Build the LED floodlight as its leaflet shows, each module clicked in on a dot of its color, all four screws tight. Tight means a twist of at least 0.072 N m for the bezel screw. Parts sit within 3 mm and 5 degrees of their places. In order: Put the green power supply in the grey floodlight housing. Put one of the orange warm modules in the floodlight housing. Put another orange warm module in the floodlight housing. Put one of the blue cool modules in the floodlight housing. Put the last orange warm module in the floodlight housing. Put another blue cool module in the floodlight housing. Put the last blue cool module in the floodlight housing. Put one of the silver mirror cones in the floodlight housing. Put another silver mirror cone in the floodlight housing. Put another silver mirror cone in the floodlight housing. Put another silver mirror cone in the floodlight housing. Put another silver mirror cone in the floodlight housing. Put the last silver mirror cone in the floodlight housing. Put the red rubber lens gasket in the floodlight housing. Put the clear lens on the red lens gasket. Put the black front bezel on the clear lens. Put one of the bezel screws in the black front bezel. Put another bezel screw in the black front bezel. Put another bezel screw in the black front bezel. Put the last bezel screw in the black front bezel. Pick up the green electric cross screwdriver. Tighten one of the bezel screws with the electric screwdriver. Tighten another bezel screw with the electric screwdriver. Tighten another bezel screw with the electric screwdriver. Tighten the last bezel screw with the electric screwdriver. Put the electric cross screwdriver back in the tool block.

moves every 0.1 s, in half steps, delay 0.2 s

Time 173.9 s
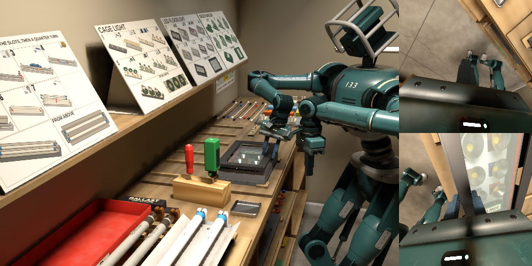C517 R565650660478597509408477533029e563590729 L584638581501600500482500598000e640587532

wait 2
R504500501502500499500
R505502504503500497500
R503502503
R502502501
R500504500
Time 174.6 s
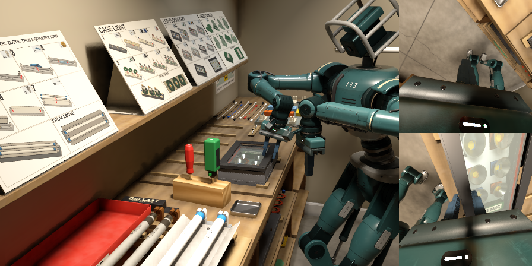C517 R566650661480598510408478532029e563590729 L584638581501600500482500598000e640587532

R500504500
R502500501
R506500502
R505502504
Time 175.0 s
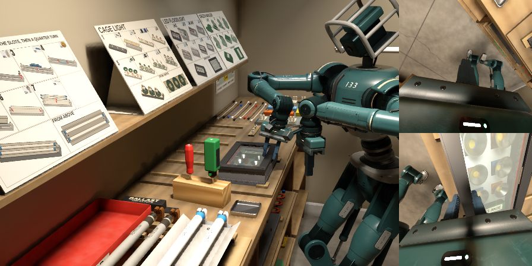C517 R566651661480598510408478532029e563590729 L584638581501600500482500598000e640587532

R501504502501500502500
R500506500501500504500
R501508498
R501508498
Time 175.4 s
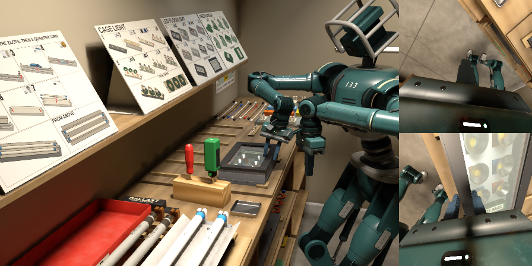C517 R567652661480597510408477532029e563591729 L584638581501600500482500598000e640587532

R498506499501500502500
hold
hold
hold
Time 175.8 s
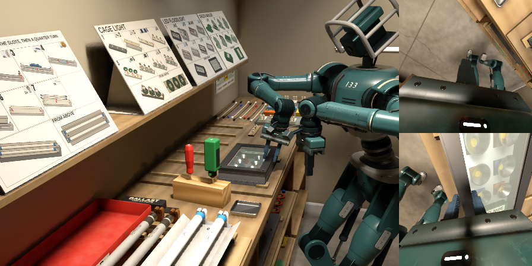C517 R567654661478597510409476533029e563592729 L584638581501600500482500598000e640587532

hold
hold
R500502500500500500515
R500502500500500500509
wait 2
R500494500
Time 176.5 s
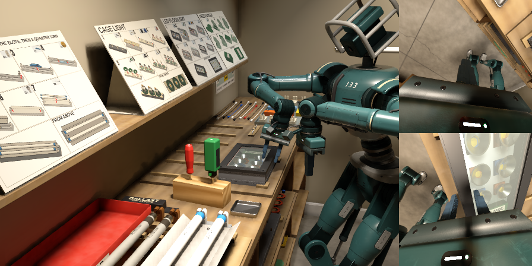C517 R567654661478597510409476533038e563592729 L584638581501600500482500598000e640587532

R500484500
R500476500
R500470500
R499468516498506499500
R501472546496516499500
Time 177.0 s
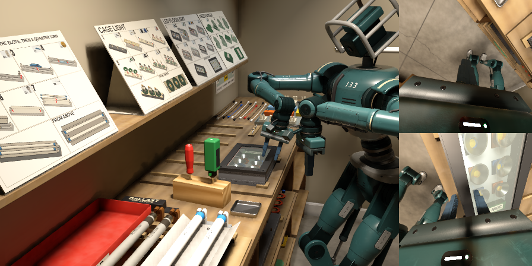C517 R567651661478597510409476533038e563590729 L584638581501600500482500598000e640587532

R502484580496528499500
R499496608494538498500e532494610
R499504623492544498486
R503508626495544496500
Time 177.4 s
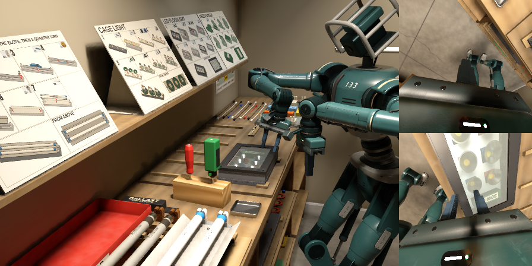C517 R567646670480597511413477544038e565588739 L584638581501600500482500598000e640587532

R503508626495544496500
R501508625495544496500
R502508628495546496500
R502508628494546498500
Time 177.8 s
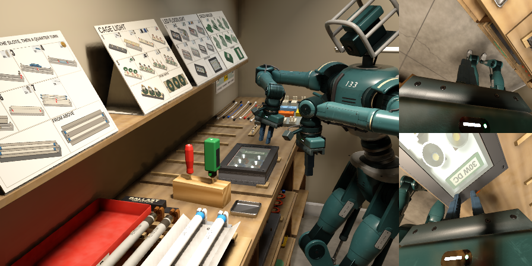C517 R567647698485598511432482571024e579589767 L584638581501600500482500598000e640586532

R503506626492544498500
R501506625493544496500
R500506627495546496500
R500506627494546498500
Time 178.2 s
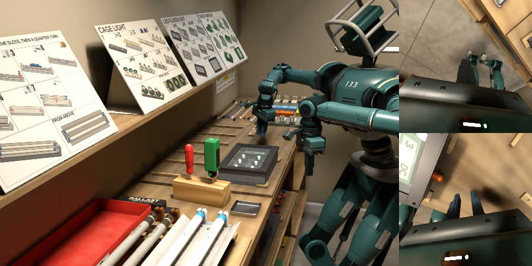C517 R567648725491599509460488591024e604591788 L584638581501600500482500598000e640586532

R502508628494544498500
R501508625494544498500e580500513
R501506625494544498500e565506507 Le498502499
R501506623495544496500
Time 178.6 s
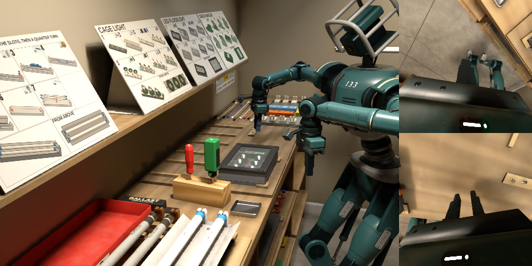C517 R566650753496600506492494600024e628591796 L584638581501600500482500598000e640586532

R501510611494540498500
R501520590496532499500
R500526558498522499500
R499532525
